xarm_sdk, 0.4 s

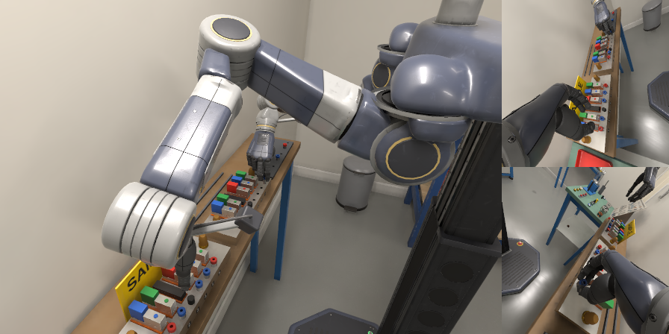R 392 -95 64, -1 0 -100, -13 99 0, 7, tips 15 34 124, 24 55 125, 6 56 125, -10 42 56, -22 42 51. L 368 394 179, 0 0 -100, -57 82 0, 27, tips 15 -26 124, 24 -67 125, 6 -67 125, -10 -40 66, -21 -39 59. Base. Camera 156 661 581, 30 -80 -52, -93 -36 2
right.set_servo_cartesian([391.7, -94.8, 63.5, -179.9, -0.4, -172.6])
right.set_gripper_position(61)
right.move_thumb(15.2, 33.7, 124.0)
right.move_index(24.3, 54.8, 125.1)
right.move_middle(5.5, 56.4, 125.1)
right.move_ring(-9.8, 42.1, 55.8)
right.move_little(-22.0, 41.9, 51.0)
left.set_servo_cartesian([368.3, 394.4, 179.2, -180.0, -0.2, -145.0])
left.set_gripper_position(235)
left.move_thumb(14.8, -25.8, 124.5)
left.move_index(23.6, -67.3, 125.0)
left.move_middle(6.1, -67.5, 125.0)
left.move_ring(-9.9, -39.9, 65.7)
left.move_little(-21.3, -38.8, 59.4)
base.move(0.0, 0.0, 0.0)

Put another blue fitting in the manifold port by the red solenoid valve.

right.set_servo_cartesian([398.9, -27.6, 61.3, -180.3, 0.1, -172.1])
right.set_gripper_position(0)
right.move_thumb(15.2, 45.7, 120.0)
right.move_index(22.3, 48.8, 123.1)
right.move_middle(5.5, 51.4, 122.1)
right.move_ring(-10.6, 43.6, 55.3)
right.move_little(-21.7, 41.9, 50.9)
left.set_servo_cartesian([368.5, 395.0, 179.2, -180.0, -0.2, -145.0])
left.set_gripper_position(240)
left.move_thumb(14.7, -25.9, 124.5)
left.move_ring(-9.9, -39.7, 64.9)
left.move_little(-20.8, -38.8, 59.3)
base.move(0.0, 0.1, 0.0)
